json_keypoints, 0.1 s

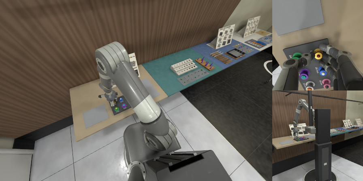R 494 239 44, 0 0 -100, 99 -10 0, 21, tips 0 -20 175, 30 14 177, 0 24 178, -30 16 177. Base. Camera 10 137 871, 55 -16 -82, -28 -96 0
{"arm": {"points": [494.6, 238.5, 164.0, 473.9, 240.6, 44.1, 514.7, 236.4, 44.0], "thumb": [0.0, -20.4, 175.2], "index": [30.3, 13.9, 176.9], "middle": [0.0, 23.9, 178.5], "ring": [-30.3, 15.6, 176.8]}, "base": [0.0, 0.0, 0.000]}

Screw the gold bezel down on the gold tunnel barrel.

{"arm": {"points": [493.8, 239.0, 163.9, 483.8, 245.9, 43.8, 505.0, 231.4, 44.0], "thumb": [0.0, -17.4, 174.2], "index": [30.3, 14.9, 176.9], "middle": [0.0, 17.1, 176.4], "ring": [-30.3, 16.6, 176.8]}}
